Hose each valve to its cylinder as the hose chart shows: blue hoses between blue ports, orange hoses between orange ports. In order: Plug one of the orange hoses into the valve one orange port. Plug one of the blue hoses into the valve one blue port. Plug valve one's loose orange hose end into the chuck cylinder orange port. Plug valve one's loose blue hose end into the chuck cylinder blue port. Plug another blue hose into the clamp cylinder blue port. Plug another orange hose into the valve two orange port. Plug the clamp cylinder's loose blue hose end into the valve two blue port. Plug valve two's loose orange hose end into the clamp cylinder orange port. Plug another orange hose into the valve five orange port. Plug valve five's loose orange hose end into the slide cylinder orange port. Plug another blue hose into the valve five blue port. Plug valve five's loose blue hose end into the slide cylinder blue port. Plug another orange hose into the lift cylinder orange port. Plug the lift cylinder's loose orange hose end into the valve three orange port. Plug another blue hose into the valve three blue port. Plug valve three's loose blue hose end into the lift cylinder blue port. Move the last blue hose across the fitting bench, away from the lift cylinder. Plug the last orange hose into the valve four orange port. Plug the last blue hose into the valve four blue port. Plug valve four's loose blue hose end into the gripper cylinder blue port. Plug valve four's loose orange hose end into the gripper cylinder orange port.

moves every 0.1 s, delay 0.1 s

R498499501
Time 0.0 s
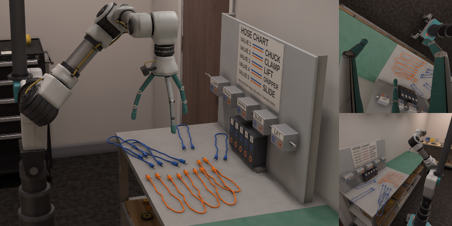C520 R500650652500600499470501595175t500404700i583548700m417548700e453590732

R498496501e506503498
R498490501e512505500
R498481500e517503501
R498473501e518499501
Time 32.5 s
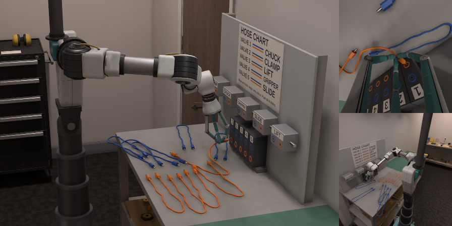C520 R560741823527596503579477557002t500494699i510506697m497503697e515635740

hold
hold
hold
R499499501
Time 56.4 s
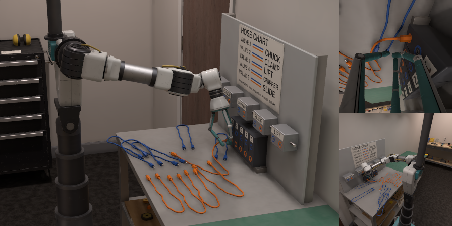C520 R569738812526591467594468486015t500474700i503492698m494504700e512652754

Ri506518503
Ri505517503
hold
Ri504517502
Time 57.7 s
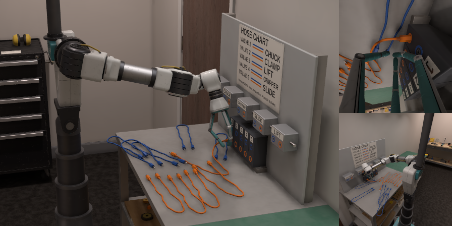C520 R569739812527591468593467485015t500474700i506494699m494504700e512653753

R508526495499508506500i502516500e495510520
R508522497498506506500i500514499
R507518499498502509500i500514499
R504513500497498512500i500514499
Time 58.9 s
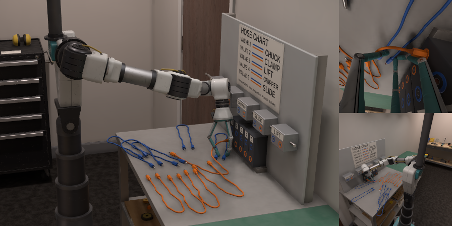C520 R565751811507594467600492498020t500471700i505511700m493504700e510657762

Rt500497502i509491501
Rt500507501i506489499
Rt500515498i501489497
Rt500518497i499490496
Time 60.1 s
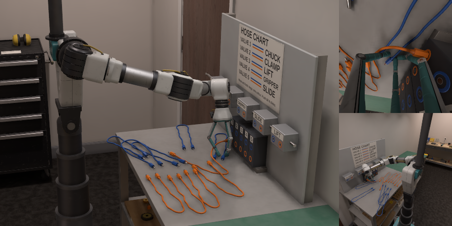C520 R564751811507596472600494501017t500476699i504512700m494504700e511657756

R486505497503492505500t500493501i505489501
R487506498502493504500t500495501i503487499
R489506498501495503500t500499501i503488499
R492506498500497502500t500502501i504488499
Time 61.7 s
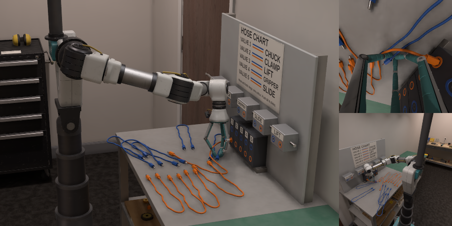C520 R558751810502597477599500511005t500484699i503502697m494503698e511657750

hold
hold
hold
Rt500510499
hold
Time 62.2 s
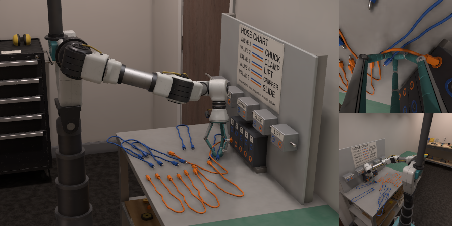C520 R558751810502597477599500511005t500484699i503501697m494502698e511657750

hold
hold
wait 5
R500502498
R500499496
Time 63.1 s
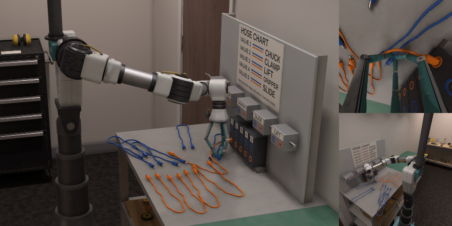C520 R558751810502597477599500511004t500486699i503503697m494503698e511657750

R500494492
R499489488t500508499
R498483487500496499500
R496481489500491500500
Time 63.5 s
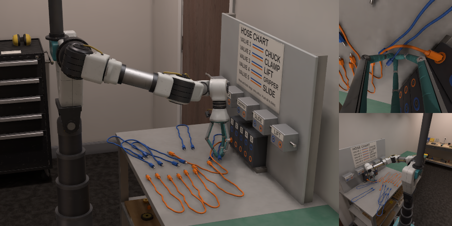C520 R559750807503597477599500512004t500488700i503504697m494504699e512656747

R493482494500484500500
R489484498500477500500e502489482
R486486500500472500500e502488482
R485487501500468500500e501488480
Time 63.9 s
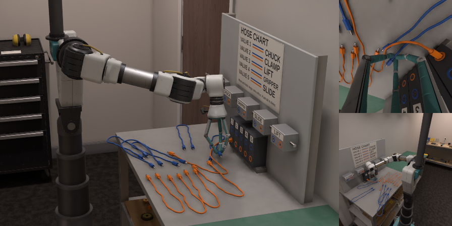C520 R557744805508597478595499531004t500488700i503505698m494505699e512653740

R485489500500467501500e501489482
R485490500500466501500
R485489500500467501500
R485489500500467500500t500507498
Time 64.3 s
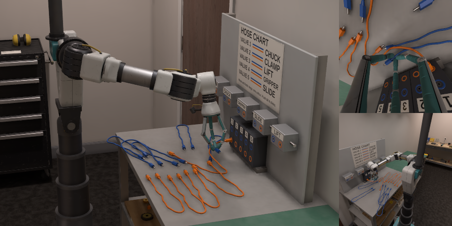C520 R553741805515597483576500566004t500489700i503506698m494504699e513649733

R485489501500467500500t500508498
R485490500500466500500
R485489500500466500500t500509498e498488480
R486489500500466500500
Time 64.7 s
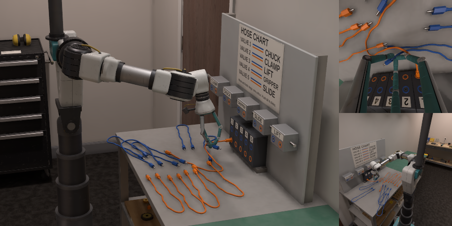C520 R549737805521597490544500590004t500489700i503507698m494505699e512646726

R486489500500467500500
R486489500500467500500t500509498
R486488501500467500500
R488487503500468500500t500509498
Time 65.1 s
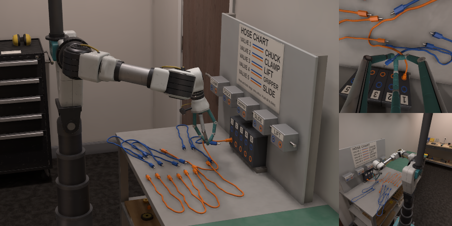C520 R544734806523597499505500600004t500491700i503508698m494505699e511643719

R493484511500473501500t500509498
R500481520500479501500
R510482533500487500500t500509498e507490522
R518486541500493500500t500509498e509492534
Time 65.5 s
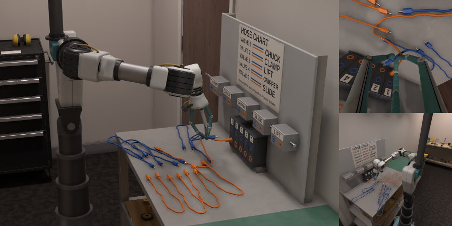C520 R543729810522597506475500597005t500492701i503508699m494506699e511639717

R525493540e509495539
R526500531t500510498
R522504519
R516503509m508492496
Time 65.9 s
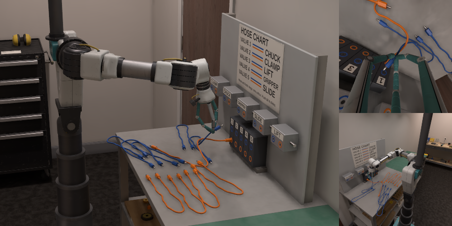C520 R552727822522597507471500596003t500492702i504505698m494506699e514637729

R509502504m512486494
Rt500510498m510484493
Rm509483493
R498498501500500499500m509481493
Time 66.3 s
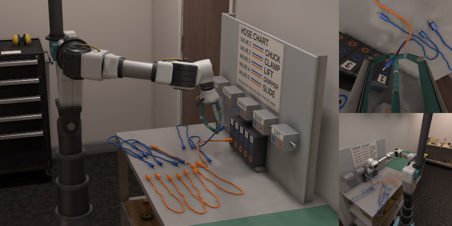C520 R555728824522597507471500596001t500491703i505503698m496505698e514638732

Rm509485493
Rt500511497m506493496
Rm504495497
R499499501t500511498m504495497
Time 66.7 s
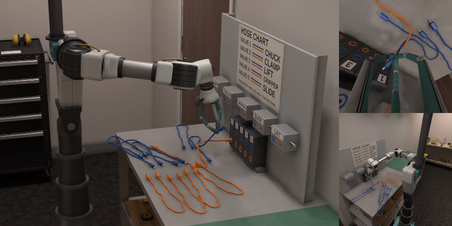C520 R555728824522597507471500596000t500491703i504502698m496504698e514638732

Rm507491496
Rm510486494
Rm506490497
Rm504493498
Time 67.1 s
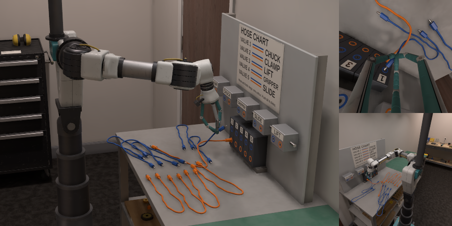C520 R555728824522597507471500596000t500492704i505501698m497505698e514638732

Rm503495498
hold
Rm503494498
Rm506488497
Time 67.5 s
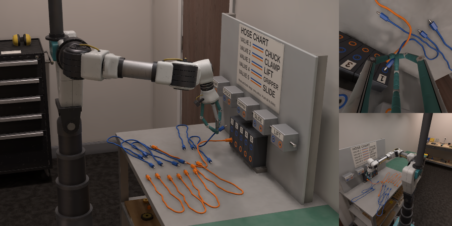C520 R555728824522597507471500596000t500493704i504501697m497506698e514638732

Rm508484495
R498499498500502500500m508482493
R497500493500506500500m506488495
R496502484500514499500m504493497
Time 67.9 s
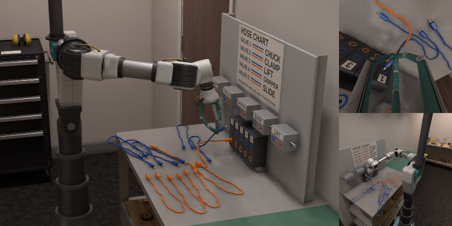C520 R555728823522597507472500596000t500492705i505500697m497504698e514638732

R495504475500522499500m503495498
R496509470500529498500m503495498
R497515470500533498500
R501522472499534498500
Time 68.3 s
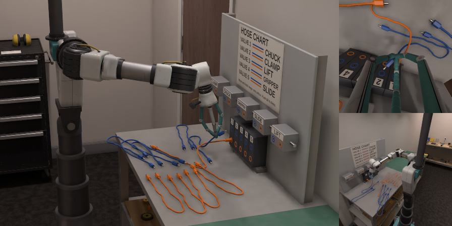C520 R554731815525597501498500600000t500493704i505500697m497506698e513640728

R503529476499534498500e498517502
R505531480499531498500
R504531485499526498500
R502528490499518499500
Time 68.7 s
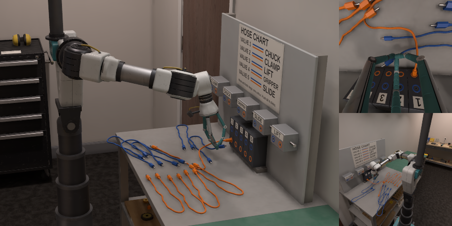C520 R556740806525596490536500593000t500494704i504501697m496506698e512646727

R500525494
R500520498
R499515500500501499500
R499509501
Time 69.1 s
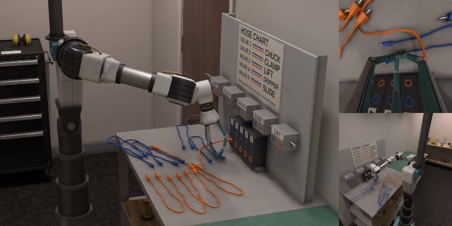C520 R556749803524596487547500588000t500494704i504501697m496506698e512651729

hold
Rt500507498
Rt500508498
Rt500509498
hold
Rt500495498i501502502m498498501
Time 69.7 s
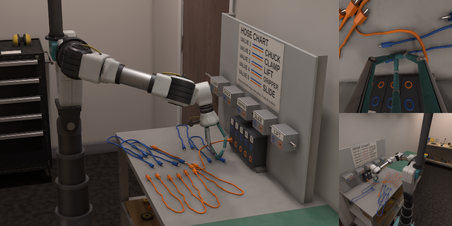C520 R556750803525596486548500588000t500495704i504502697m496506698e511652730

hold
Rt500495498
Rt500493499
Rt500492499m500498501
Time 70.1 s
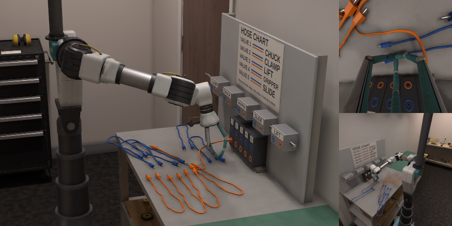C520 R556751804525596487548500588001t500490702i504501698m495505698e511653730

Rt500492499
Rt500492499i501502501
Rt500491499
hold
